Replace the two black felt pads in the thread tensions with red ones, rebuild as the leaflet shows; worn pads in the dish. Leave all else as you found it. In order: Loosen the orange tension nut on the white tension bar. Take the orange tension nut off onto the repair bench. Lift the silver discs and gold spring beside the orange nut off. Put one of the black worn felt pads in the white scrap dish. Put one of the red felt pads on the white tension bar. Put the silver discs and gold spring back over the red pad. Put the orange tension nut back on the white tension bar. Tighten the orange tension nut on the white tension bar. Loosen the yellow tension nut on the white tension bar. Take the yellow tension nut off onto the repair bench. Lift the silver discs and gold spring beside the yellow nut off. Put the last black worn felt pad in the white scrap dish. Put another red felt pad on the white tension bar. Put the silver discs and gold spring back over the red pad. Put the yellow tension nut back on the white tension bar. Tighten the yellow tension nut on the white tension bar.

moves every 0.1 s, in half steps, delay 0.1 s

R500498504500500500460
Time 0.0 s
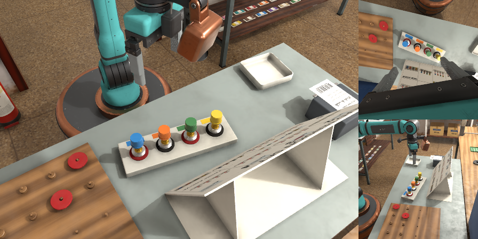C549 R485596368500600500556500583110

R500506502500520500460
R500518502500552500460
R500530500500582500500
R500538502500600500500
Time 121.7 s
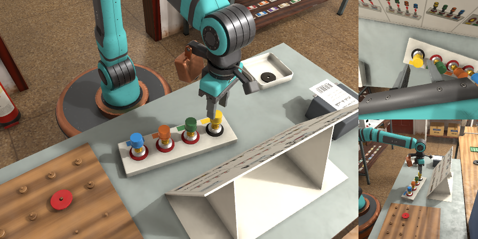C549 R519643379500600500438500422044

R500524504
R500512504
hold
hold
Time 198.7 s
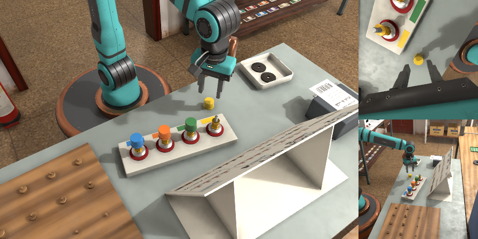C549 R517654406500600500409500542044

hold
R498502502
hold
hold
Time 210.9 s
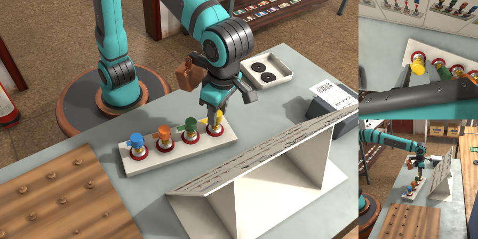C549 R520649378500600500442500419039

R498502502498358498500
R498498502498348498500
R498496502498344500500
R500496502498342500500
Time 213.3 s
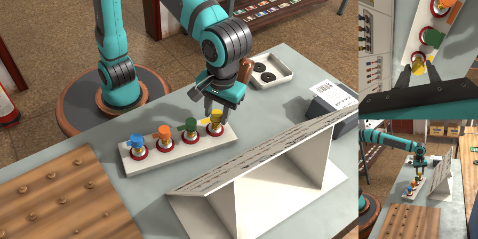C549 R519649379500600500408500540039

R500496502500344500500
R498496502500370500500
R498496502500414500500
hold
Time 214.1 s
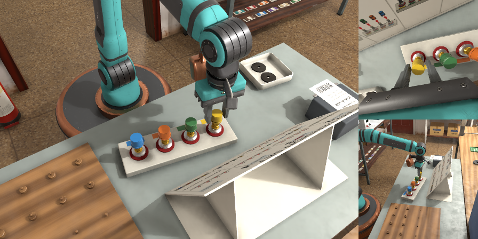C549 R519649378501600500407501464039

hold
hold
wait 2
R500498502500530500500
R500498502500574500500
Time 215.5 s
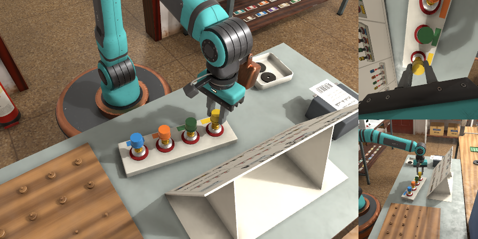C549 R519649379500600500446500584029

R500498504500658500500
R500496504500658500500
R500498504500658500500
R500498504500658500500
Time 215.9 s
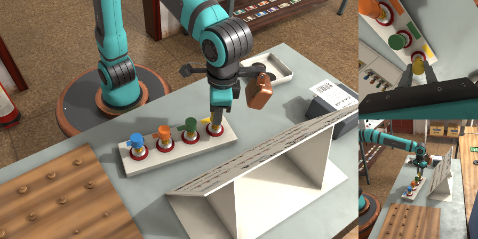C549 R519649379500600500515500599029

R500498504500658500500
R500498504500658500500
R500498504500658500500
R500498504500658500500
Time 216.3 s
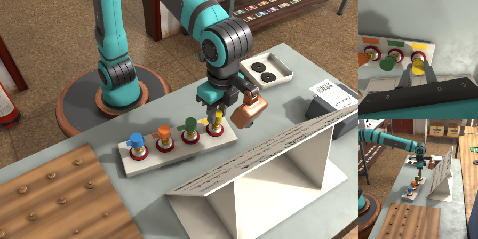C549 R519649379500600500588500547029

R498496504500658500500
R498496504500656500500
R498496504500656500500
R498498504500658500500
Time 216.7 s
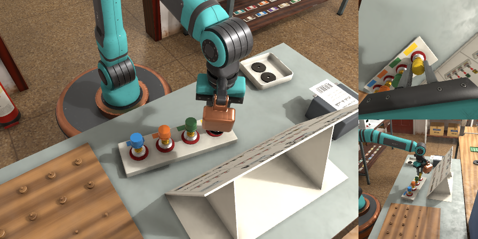C549 R519649379500600500595500467029

R498498504500658500500
R498498504500658500500
R498498504500658500500
R500498504500658500500
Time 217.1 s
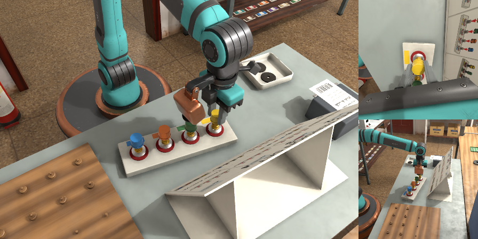C549 R519649379500600500540500409029

R500498504500658500500
R498498504500658500500
R498498502500628500500
R498498502500584500500
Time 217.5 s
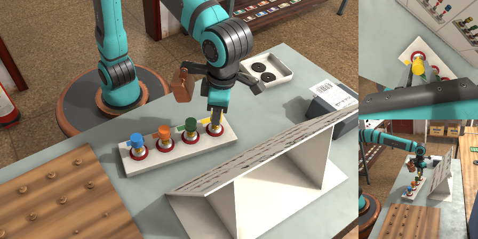C549 R519649379500600500470500405029

R498498502500542500500
hold
hold
hold
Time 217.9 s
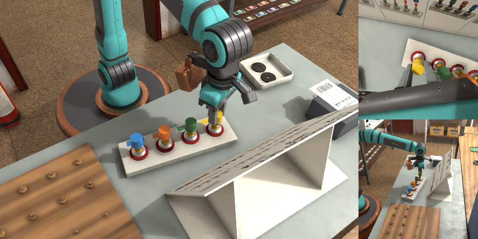C549 R519649379500600500438500422029

R498498504500500500514
R498498504500500500510
hold
R500496502500472500500
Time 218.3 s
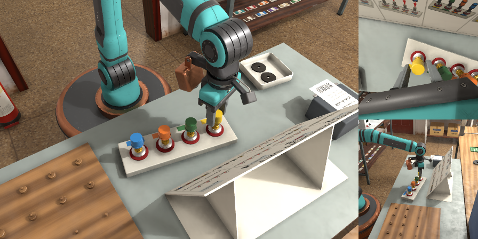C549 R519649379500600500437500422039

R500496502500428500500
R500496502500384500500
R500498502500358500500
R500498502500346500500
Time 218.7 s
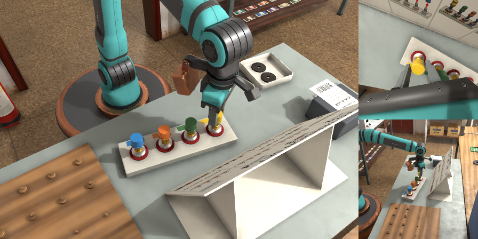C549 R519649379500600500460500408039

R500498502498344500500
R500496502498342498500
R498496502498342498500
R498496502500342500500
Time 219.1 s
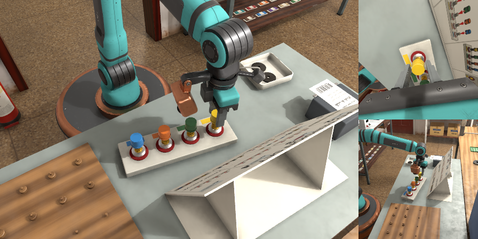C549 R519649379500600500547500412039

R498498502500342500500
R500498502500342500500
R500498502500342500500
R500496502498344500500
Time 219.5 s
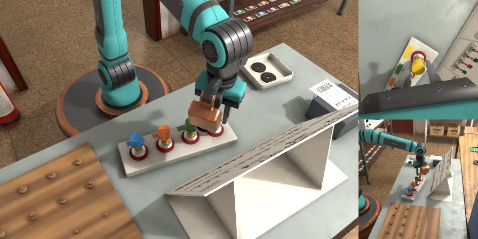C549 R519649379500600500597500475039

R498496502498344500500
R498496502500344498500
R498498502500342500500
R498498502500342500500
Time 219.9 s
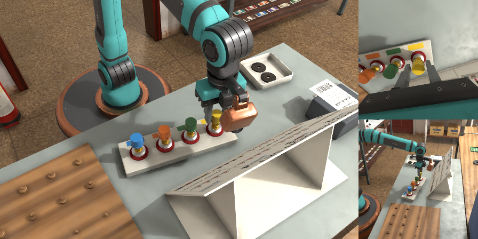C549 R519649379500600500589500545039

R500498502500342500500
R500496504500342500500
R500496502500342500500
R500498502500342500500
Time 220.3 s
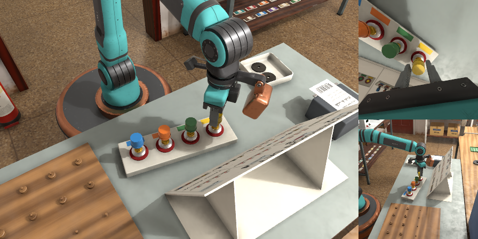C549 R519649379500600500518500598039

R498498502500342500500
R498498502500342500500
R498496502500344500500
R500496502500344500500
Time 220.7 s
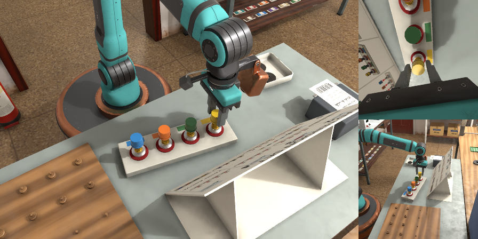C549 R519649379500600499448500586039

R500498502500344500500
R500498502500342500500
R500498502500342502500
R500498502500370502500
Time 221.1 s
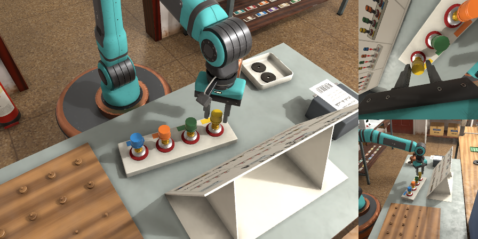C549 R519649379501600500401501511039

R500498502500414502500
hold
hold
hold
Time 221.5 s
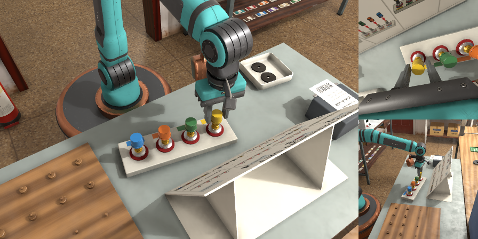C549 R519649378500600500406500465039

hold
R498498502500500500461
hold
hold
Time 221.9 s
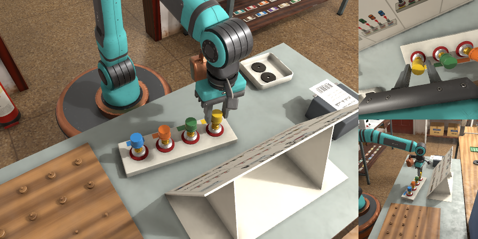C549 R519649379500600500407500463029

hold
hold
R498498502500530500500
R498498502500574500500
R498498502500616500500
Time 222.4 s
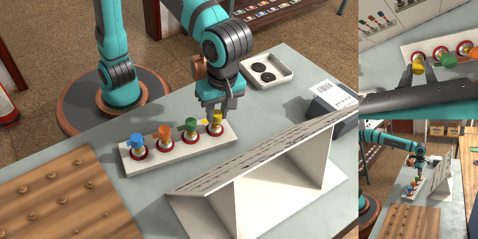C549 R519649379500600500405500469028

R500498502500642500500
R500498504500654500500
R500496504500658500500
R500496504500658500500
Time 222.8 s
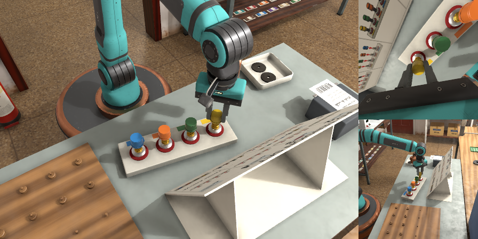C549 R519649379500600500412500547028

R498498502500658500500
R498498502500658500500
R498498502500658500500
R498498502500658500500
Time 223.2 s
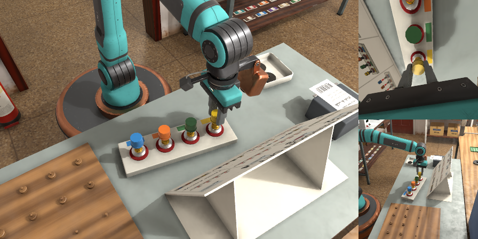C549 R519649379500600500475500597028

R500498502500658500500
R500498502500658500500
R498498502500656500500
R498498502500656500500
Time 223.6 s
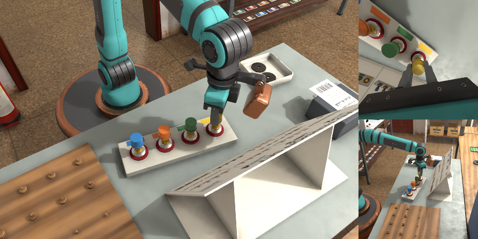C549 R519649379500600500545500589028

R500498502500658500500
R500498502500658500500
R498498500500658500500
R498498502500658500500
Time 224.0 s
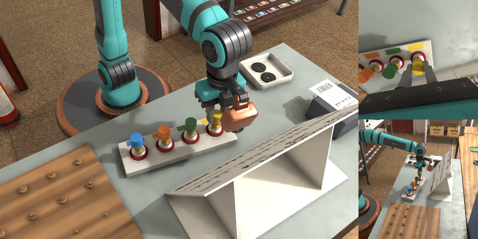C549 R519649379500600500598500518028

R498498502500658500500
R498498502500658500500
R498498502500658500500
R498498502500658500500
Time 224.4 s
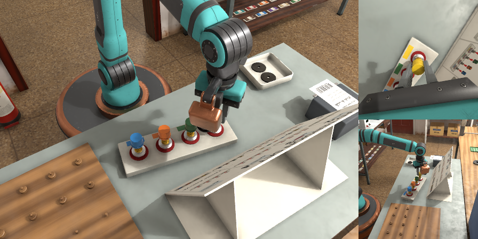C549 R519649379500600500586500449028

R498498502500658500500
R498498502500658500500
R498498502500658500500
R498498502500658500500
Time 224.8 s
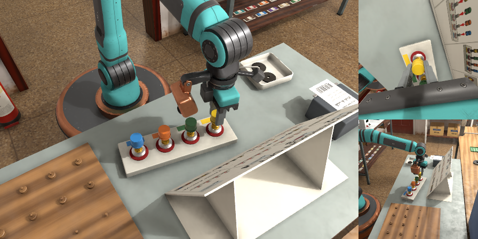C549 R519649379500600500510500401028

R498496502500656500500
R498496502500628500500
R498496502500584500500
hold
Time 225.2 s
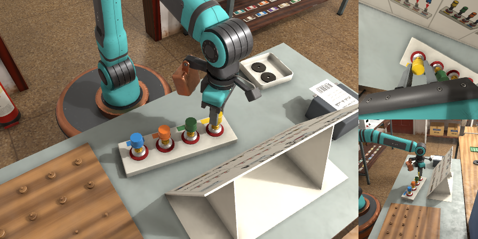C549 R519649379500600500447500415028

hold
hold
hold
R498496502500500500514
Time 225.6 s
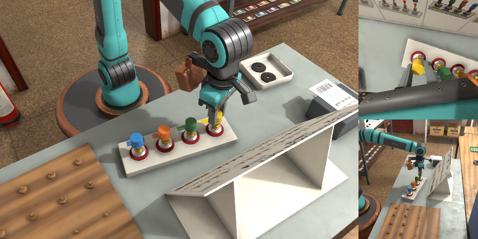C549 R519649379500600500437500422028

R498496502500500500510
hold
R500498502500472500500
R500498502500426500500
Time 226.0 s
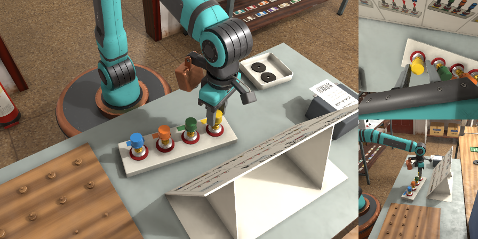C549 R519649378500600500437500422038

R500498502500384500500
R500498504500358500500
R500498504500348500500
R500498502500344500500
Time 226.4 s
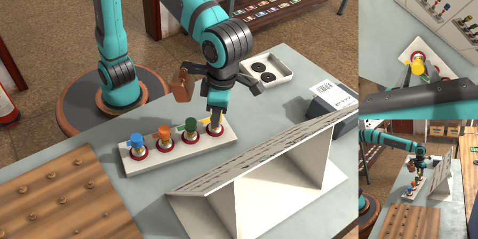C549 R519649379500600500488500401038

R500498502500342500500
R500498502500342500500
R500498502500342498500
R500496504500342498500
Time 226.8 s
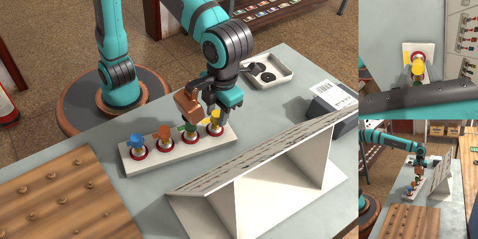C549 R519650379500600500572501430038

R498496502500342498500
R498498502498342500500
R500498502498342500500
R500498502498342500500
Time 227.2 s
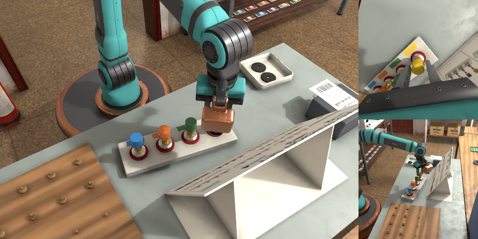C549 R519650379500600500600500506038

R500498502500344500500
R500496504500344498500
R500496504500344498500
R500496504500342498500
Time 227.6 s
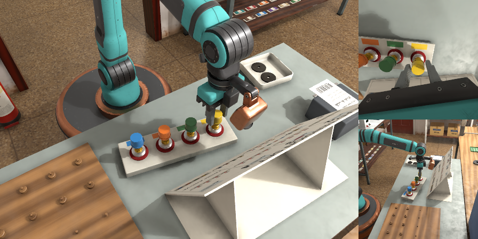C549 R519650379500600500572500570038

R498498502500342500500
R498498502500342500500
R498498502500342500500
R498496502500342500500
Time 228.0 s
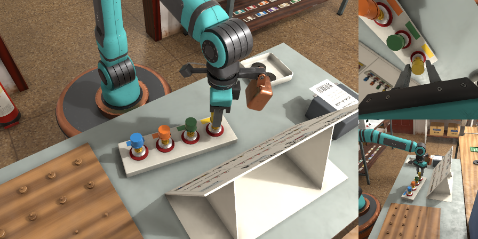C549 R519650379500600500487500599038

R498496502500342500500
R500496502500342500500
R500498502500342500500
R500498502500342500500
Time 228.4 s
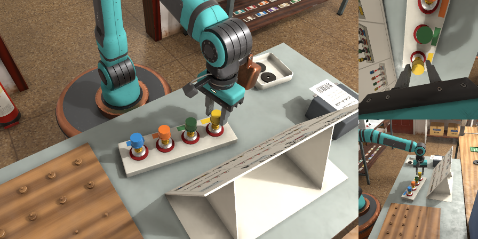C549 R519649379500600500425500566038

R500498502500344500500
R500498502500344500500
R500498502500372500500
R500498502500416500500
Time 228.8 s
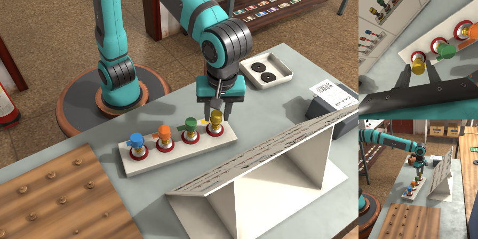C549 R519649379501600500400501490038

R498496502498458500500
hold
hold
hold
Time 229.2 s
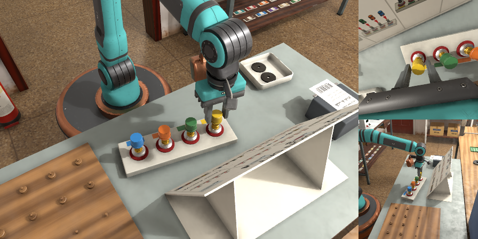C549 R519649379501600500407500464038

R500498502500500500462
hold
hold
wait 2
R500498502500528500500
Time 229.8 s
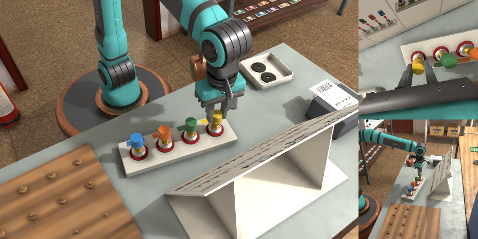C549 R519649379500600500407500464029

R500498502500572500500
R500498502500616500500
R500498502500642500500
R500498502502652500500
